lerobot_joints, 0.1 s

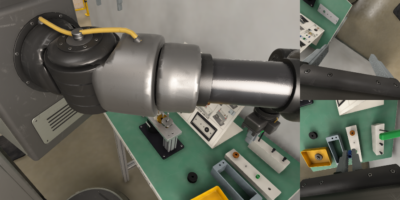R joints 97 69 -121 99 -65 -1 -127, 433 -525 1001, 1 0 -100, 91 -41 1, 11. L joints 118 18 -110 81 -84 27 150, 582 188 1257, 0 0 -100, 0 100 0, 110. Torso joints 895. Base. Camera -93 -473 1554, 61 41 -68, 55 -83 0
{"right_j1.pos": 96.7, "right_j2.pos": 68.7, "right_j3.pos": -120.5, "right_j4.pos": 98.6, "right_j5.pos": -65.3, "right_j6.pos": -1.3, "right_j7.pos": -127.0, "right_grip.pos": 10, "left_j1.pos": 117.5, "left_j2.pos": 18.1, "left_j3.pos": -109.8, "left_j4.pos": 81.0, "left_j5.pos": -83.9, "left_j6.pos": 27.4, "left_j7.pos": 149.8, "left_grip.pos": 100, "t1.pos": 895.0, "forward.pos": 0.0, "left.pos": 0.0, "turn_left.pos": 0.0}

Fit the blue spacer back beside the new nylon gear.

{"right_j1.pos": 97.6, "right_j2.pos": 66.1, "right_j3.pos": -118.2, "right_j4.pos": 107.2, "right_j5.pos": -68.8, "right_j6.pos": -3.1, "right_j7.pos": -116.3, "right_grip.pos": 0, "left_j1.pos": 117.5, "left_j2.pos": 18.1, "left_j3.pos": -109.8, "left_j4.pos": 81.0, "left_j5.pos": -83.9, "left_j6.pos": 27.4, "left_j7.pos": 149.8, "left_grip.pos": 100, "t1.pos": 895.1, "forward.pos": 0.0, "left.pos": 0.0, "turn_left.pos": 0.0}
